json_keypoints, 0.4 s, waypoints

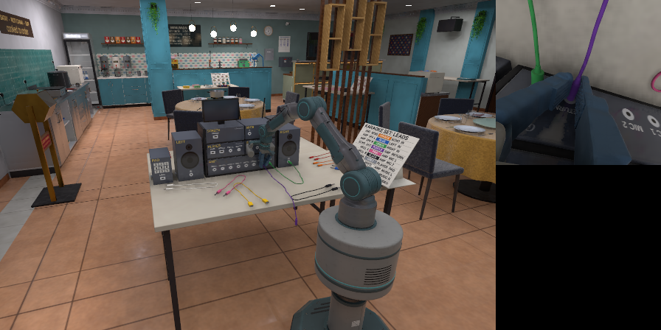R 698 244 845, 27 4 -96, -15 99 -1, 10. Base. Camera -974 705 1511, 91 -20 -36, -22 -98 -1
{"arm": {"points": [665.4, 239.8, 960.2, 700.5, 229.2, 845.0, 696.2, 258.9, 844.9]}, "base": [0.0, 0.0, 0.000]}

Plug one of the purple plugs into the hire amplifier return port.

{"arm": {"points": [666.2, 240.3, 959.5, 702.8, 222.4, 844.4, 696.1, 267.0, 844.2]}, "base": [-0.1, 0.0, 0.000]}
